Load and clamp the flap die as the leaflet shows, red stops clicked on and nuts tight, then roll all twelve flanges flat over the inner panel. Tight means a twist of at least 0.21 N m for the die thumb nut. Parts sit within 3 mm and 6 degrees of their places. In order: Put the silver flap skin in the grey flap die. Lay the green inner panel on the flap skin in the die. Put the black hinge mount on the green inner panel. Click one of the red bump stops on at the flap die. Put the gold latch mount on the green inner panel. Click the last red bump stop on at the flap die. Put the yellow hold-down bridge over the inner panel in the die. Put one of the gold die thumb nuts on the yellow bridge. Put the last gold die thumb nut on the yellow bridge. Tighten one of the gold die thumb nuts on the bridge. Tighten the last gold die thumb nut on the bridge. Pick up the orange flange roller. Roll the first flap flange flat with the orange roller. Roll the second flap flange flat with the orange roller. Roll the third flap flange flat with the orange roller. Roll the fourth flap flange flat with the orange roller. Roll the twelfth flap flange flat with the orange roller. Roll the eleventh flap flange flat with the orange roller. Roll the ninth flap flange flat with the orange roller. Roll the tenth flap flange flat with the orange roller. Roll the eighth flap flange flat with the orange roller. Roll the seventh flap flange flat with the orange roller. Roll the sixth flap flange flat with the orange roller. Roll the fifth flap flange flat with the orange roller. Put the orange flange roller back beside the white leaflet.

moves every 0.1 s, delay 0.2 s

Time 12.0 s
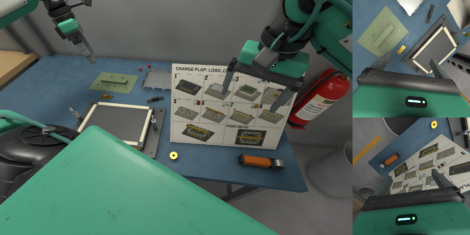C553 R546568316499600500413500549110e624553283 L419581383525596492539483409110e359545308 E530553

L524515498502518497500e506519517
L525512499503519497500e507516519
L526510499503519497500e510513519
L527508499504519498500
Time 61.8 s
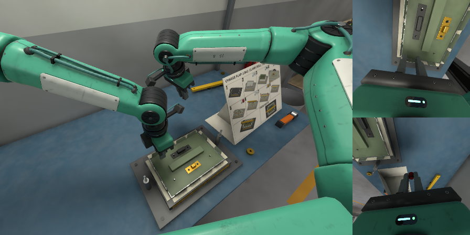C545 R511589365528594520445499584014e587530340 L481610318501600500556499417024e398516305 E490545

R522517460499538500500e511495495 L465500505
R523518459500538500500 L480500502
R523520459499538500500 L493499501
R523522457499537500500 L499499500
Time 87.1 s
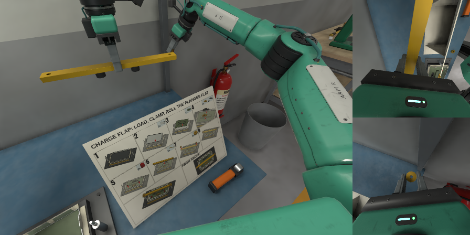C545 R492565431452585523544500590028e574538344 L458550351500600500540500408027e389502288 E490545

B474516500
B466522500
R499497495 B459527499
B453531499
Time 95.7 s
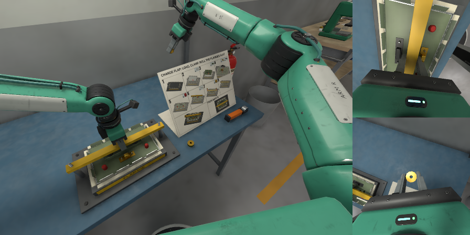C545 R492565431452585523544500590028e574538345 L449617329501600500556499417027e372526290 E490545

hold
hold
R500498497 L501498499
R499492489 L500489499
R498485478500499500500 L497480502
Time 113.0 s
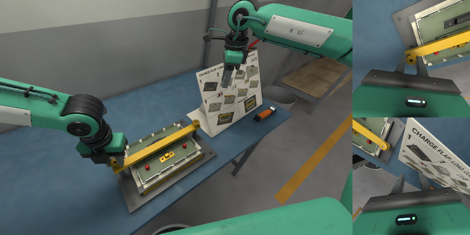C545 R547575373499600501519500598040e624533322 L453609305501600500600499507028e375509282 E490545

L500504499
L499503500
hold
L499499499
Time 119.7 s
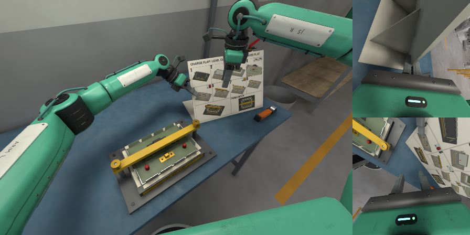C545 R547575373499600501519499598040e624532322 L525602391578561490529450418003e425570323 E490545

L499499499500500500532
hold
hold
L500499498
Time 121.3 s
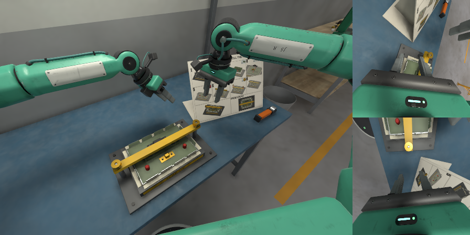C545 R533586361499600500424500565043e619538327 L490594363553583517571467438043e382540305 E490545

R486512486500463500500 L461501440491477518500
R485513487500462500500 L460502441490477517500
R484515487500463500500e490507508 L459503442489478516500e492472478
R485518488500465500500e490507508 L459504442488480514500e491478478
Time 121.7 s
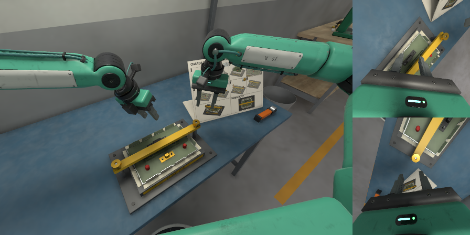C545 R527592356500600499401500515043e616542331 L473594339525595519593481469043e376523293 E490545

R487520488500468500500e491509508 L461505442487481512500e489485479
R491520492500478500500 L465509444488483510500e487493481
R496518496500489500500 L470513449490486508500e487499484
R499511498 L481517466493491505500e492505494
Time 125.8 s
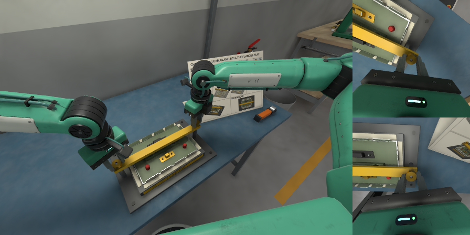C545 R522610352501600500583499556028e612545334 L453610306500600500423500436028e366531286 E490545

R499502500500559500500e497496501 L500499500500550500500
R499502500501559500500 L500499501500550500500
R500502500501558500500 L501499501500550500500e500505502
R500502500500558500500 L501499501500551500500
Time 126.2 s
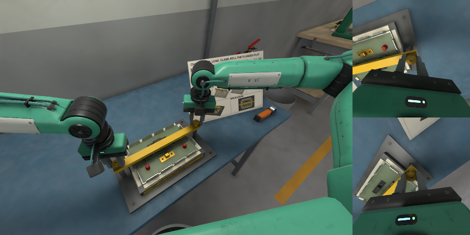C545 R522610352501600500597499474028e612544334 L453610307500600500400500504028e365534287 E490545

R500502500500557500500e498496500 L501500501500549500500e498503501
R500502500500547500500 L501500501500540500500
R501501500500534500500 L501500501500529500500
R501501500500519500500 L501499501500516500500
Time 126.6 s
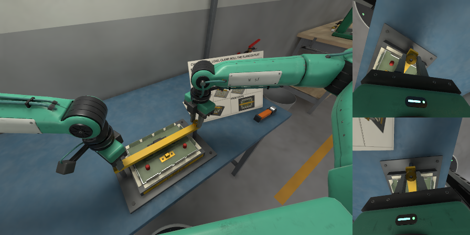C545 R521610352501600500551499414028e612542334 L453610307499600499425500566028e365535287 E490545

hold
hold
hold
R501500500 L501499500500500500500
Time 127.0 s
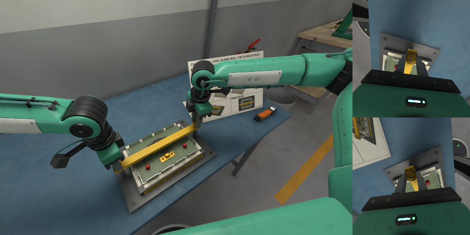C545 R521610352501600499536499407028e612542334 L453610306499600499436500577028e365535287 E490545

hold
hold
hold
R501499499 L501499499500500500500
hold
hold
hold
L501499499500500500500
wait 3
R501499499500500500515 L501499499500500500514
R501499499500500500510 L501499499500500500510
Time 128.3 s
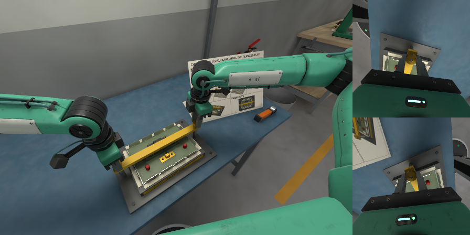C545 R522610352500600499536499407028e612542333 L453610306499600500436500577028e365535287 E490545

hold
hold
R499499499500499500500 L499500499500498500500
R500500499500489500500 L500500500500488500500
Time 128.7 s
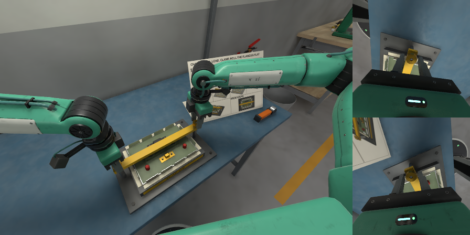C545 R522610352500600499536499407038e612542333 L453610306499600499436500577038e365535287 E490545

R500502499500477500500 L500500500500475499500
R501502499500461500500 L501499500501460500500e500498500
R501500499500448500500 L500499499501448500500e501494499
R501499499500442500500 L500499499500442500500
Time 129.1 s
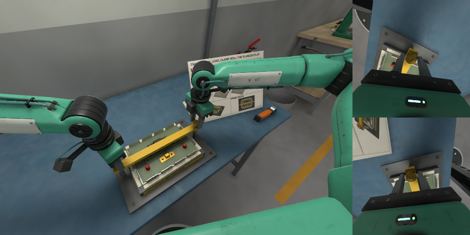C545 R522610352501600499564499423038e612543334 L453610307500600500414500551038e364535286 E490545

R500499499500441500500 L500499499500441500500e501493499
R499499499501441500500e499503501 L500500500500441500500
R499500499501440501500 L501500499500440500500
R500500499500441500500 L500499499500441500500e502495500
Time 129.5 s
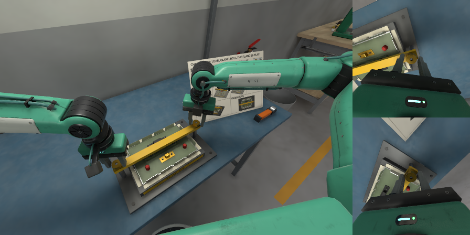C545 R522610352501600500600499498038e612545334 L453610307500600500405500468038e365532286 E490545

R500499499500441500500 L500499499500441500500
R500499499500440500500e499502501 L500499499500440500500e503493500
R500500499500441500500 L500500499500441500500
R500499499500441500500 L500499499500441500500e502492499
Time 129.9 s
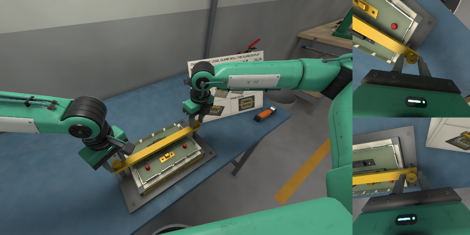C545 R521611352500600501565499576038e612547334 L453610306501600500464500407038e366530286 E490545

R500499499500441500500 L500499499500440500500
R500499499500441500500 L500499499500441500500e504492500
R500499499500440500500 L501499498500441500500
R500499499500441500500e500501500 L500499498500441500500e504492500
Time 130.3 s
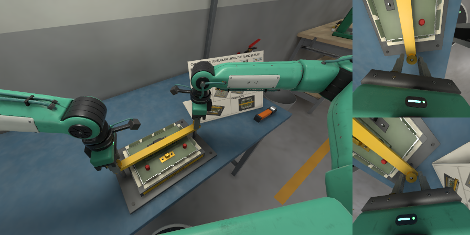C545 R521610352500600501484499599038e612548334 L453610306500600500548500412038e367526285 E490545

R500499499500441500500 L500499499500441500500
R500499499500441500500 L500499499500441500500e504493500
R500499499500441500500 L500499499500440500500
R500499500500441500500e499502501 L500499500500440500500e504491499
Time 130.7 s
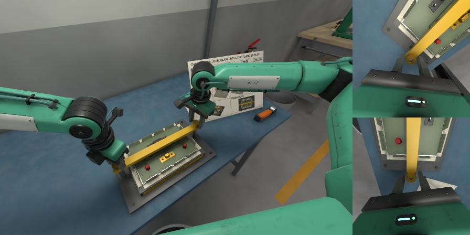C545 R521610352499600500414499552038e612549334 L453610305500600500598500480038e369523285 E490545

R500499499500440500500 L500499499500441500500
R500499499500440500500 L500500499500441500500e504491499
R500499499500442500500 L500500499500442500500
R500499499500452500500 L500500499500452500500
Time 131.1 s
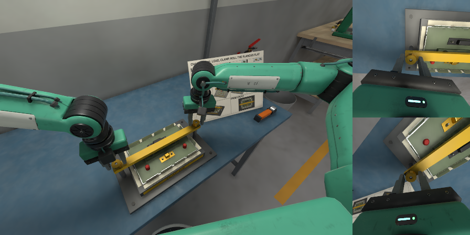C545 R521610352499600499406499467038e613550334 L453610306499600500578500563038e370519285 E490545

R500499498500465500462e499500501 L500499499501465500462e503493499
R500499498500480500500 L500499499501480500500
hold
R500499498500499500500 L501499500500499499500
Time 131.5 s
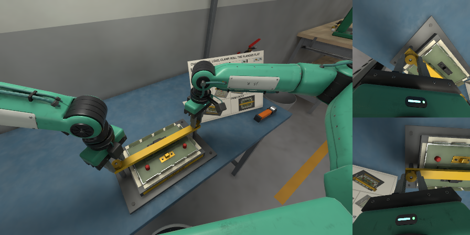C545 R521610352500600499436499423028e613551334 L453610306499600500534500594028e372516284 E490545

R500499498500501500500 L501499500500501499500
R500499498500510500500 L501499500501510500500
R500499498500522500500 L501499500501523500500
R500499498500537500500 L501499500500538499500e498508502
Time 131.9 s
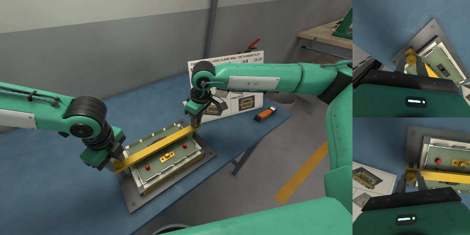C545 R521610352500600499433499426028e613551334 L453610306499600500538500593028e372516284 E490545

R500499498500549500500 L501499500500549499500
R500499498500555500500e497497501 L501499500500555499500
R500499498500556500500 L501499500500557499500
R500499498500556500500 L501499499500557499500e496509501
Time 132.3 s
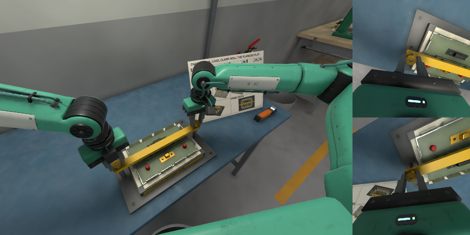C545 R521610352499600499402499480028e613550334 L453610305500600500586500551028e370519285 E490545

R500499498500556500500 L501499499500556500500
R499499498500556500500e498497501 L501499499500556500500
R499499498500557500500 L501499499500556499500
R499499498500556500500e497496501 L501499499500557499500e496509501
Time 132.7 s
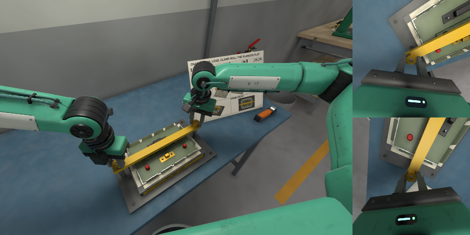C545 R521610352499600500418499557028e613549334 L453610305500600500596500472028e369523285 E490545

R499499498500555500500 L500499499500556499500
R499499499500556500500 L500499499500556499500e497508500
R499499499500556500500 L500499500500555500500
R499499500500556500500e497495501 L500499500500555500500
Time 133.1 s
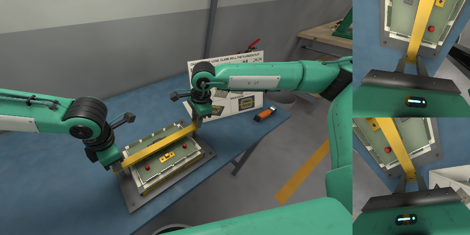C545 R521610352500600501485499599028e612548334 L453610305500600500545500411028e367526286 E490545

R499499500500556500500 L500499500500555500500
R499499500500555500500 L500499500500556500500e498507501
R499499500500555500500 L500499501500556500500
R499499500500556500500 L500499501500555500500e498506501
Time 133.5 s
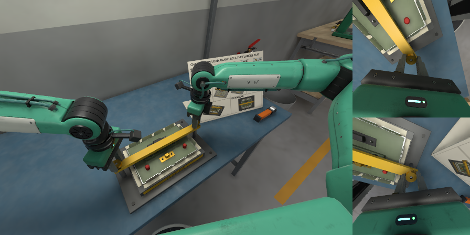C545 R521611352500600500561499579028e612547334 L453610306500600500466500406028e366530286 E490545

R499499500500556500500 L500499501500555500500
R499499500501555500500e498495500 L500499501500555500500e499506501
R499499500501555500500 L500499501500556500500
R499499500500555500500 L500499501500555500500e499505501
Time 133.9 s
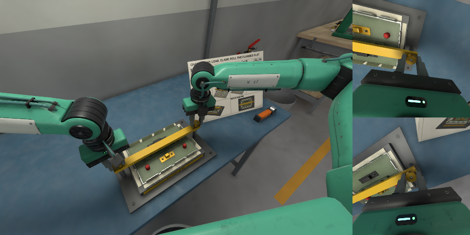C545 R522611352501600500600499510028e612545334 L453610306500600500408500460028e365532286 E490545

R500499500500555500500 L500499501500555500500
R500499500500556500500e499495500 L500499501500556500500
R500499500500554500500 L501499501501554500500
R500499500500545500500 L501499501501545500500e499503501
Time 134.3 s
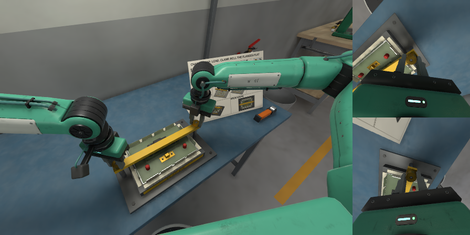C545 R522611352501600499576499435028e612544334 L453610306500600499408500540028e365535287 E490545

R500499500500533500500 L501499501500534499500
R500499500500519500500 L501499501500519499500
hold
hold
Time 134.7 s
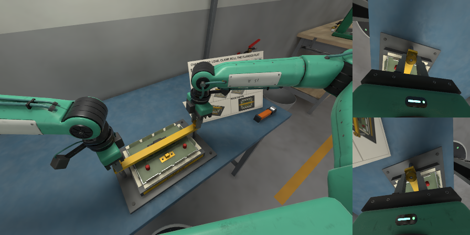C545 R522611352500600499535499406028e612543334 L453611306499600499439500579028e364536287 E490545

L500499499500500500500
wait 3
R500499500500500500514 L500499500500500500514
R500499500500500500510 L500499500500500500510
hold
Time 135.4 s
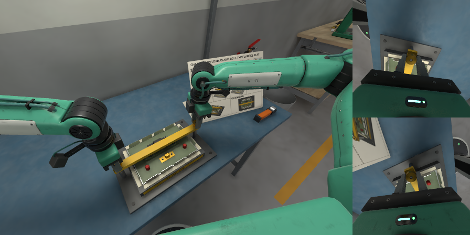C545 R521611352500600499534499406028e612543334 L453611306499600499440500580028e364536287 E490545

hold
R501499498 L501500498500499500500
R501499498500491500500 L501499499500491500500
R501499498500479500500 L501499500501479500500
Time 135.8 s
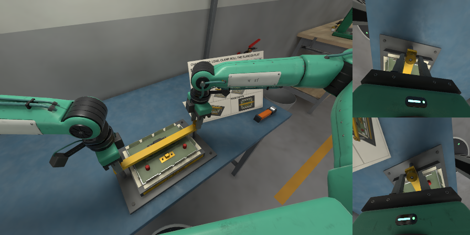C545 R521611352500600499534499406038e612543334 L453611306499600499440500580038e364536287 E490545

R500499499500464500500 L501499500501464500500
R500499499501450500500 L500500499500450500500e500494499
R500499499501443500500 L500500499500443500500
R501499499500441500500e499502501 L500499499500441500500
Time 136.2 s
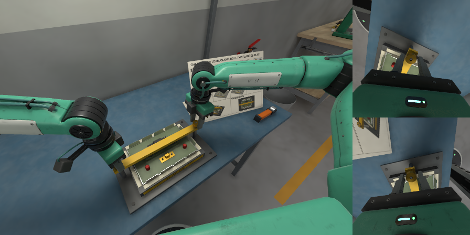C545 R522611352501600499567499426038e612545334 L453611307500600500414500551038e365535287 E490545

R500499500500440500500 L500499499500440500500
R500499500500441500500 L500499499500441500500e502494499
R500500499500441500500 L500500499500441500500
R500499498500441500500e500503501 L500499499500441500500e502493499
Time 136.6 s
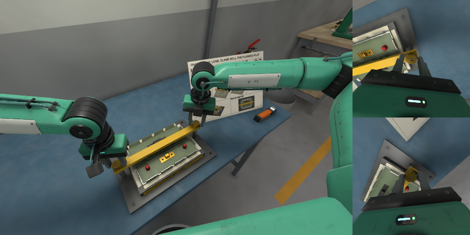C545 R522611352501600500600499503038e612546334 L453611307500600499406500467038e365533286 E490545

R500499498500440500500 L500498499500440500500
R500499499500440500500 L500499498500440500500
R500500500500441500500e500503500 L500500499500441500500e502494500
R500500500500441501500 L500499500500441501500
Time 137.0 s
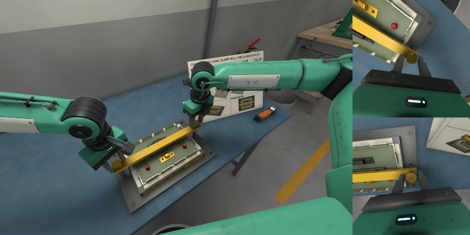C545 R521611352501600500562499579038e612548334 L452610306501600500465500406038e365531286 E490545

R500499499500441501500 L501499499500441501500e505492502
R500499499500441500500 L501500498500441500500
R500499499500441500500e498502501 L500499499500441500500e503494500
R500500499500441500500 L500499499500441500500
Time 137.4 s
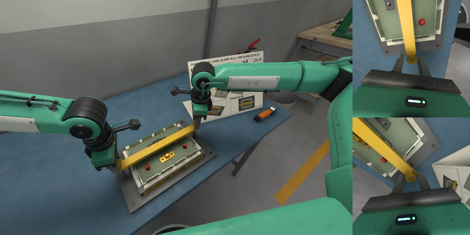C545 R521611352499600500480500598038e612549334 L453611306500600500549500413038e367527286 E490545

R500499499500441500500 L500499499500441500500e503492499
R500499499500440500500 L500500498500440500500
R500499499500441500500e499501501 L500499499500441500500e503491499
R500499499500441500500 L500499499500441500500
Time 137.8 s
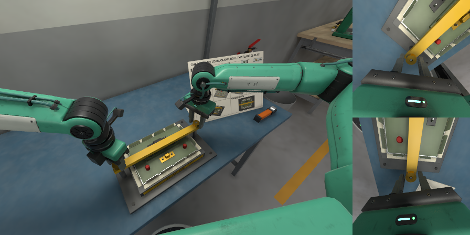C545 R521611352499600500412500548038e612550334 L453610305500600500598500481038e368524285 E490545

R500499499500441500500 L500499499501441500500
R500499499500441500500e499503501 L500500499501441500500e504492499
R500499499500449500500 L501499499500449500500
R500499499500461500462 L501498499500461500462
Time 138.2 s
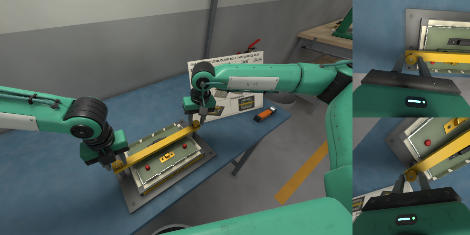C545 R521611352500600499407499463038e613551334 L453611305500600500578500563038e370520285 E490545

R500499499500477500500 L500499499500477500500
R500499500501491500500 L499500499500491500500
L500500499
hold
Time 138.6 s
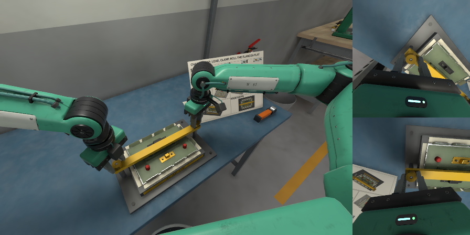C545 R521611352500600499435499424029e613552334 L454610306499600500539500592038e371519285 E490545

hold
R500499500500501500500
R501499500500509500500 L501499499500509499500
R501499500500521500500 L501499499500521499500e499502500
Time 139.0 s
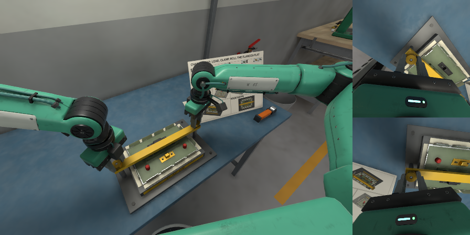C545 R521611352500600499435499424029e613552335 L453610306499600500539500592028e371519285 E490545

R501499500500537500500 L501499499500537500500
R501499500500550500500e499495500 L501499500500550500500
R501499500500558500500 L501499500500557499500
R500499500500560500500 L501500500500559500500e496508502
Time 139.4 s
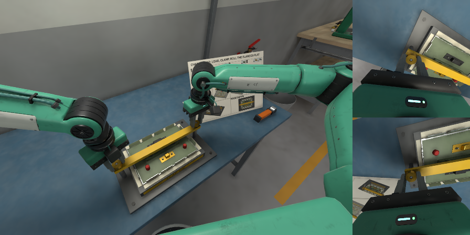C545 R521611352500600499407499463029e613551334 L453610306500600500578500563028e370521285 E490545

R500499499500560500500 L501500500500559500500
R500499499500560500500 L501500500500560499500
R500499499500560500500e498496501 L500500500500560500500e496509501
R500499500500560500500 L500500500500560500500
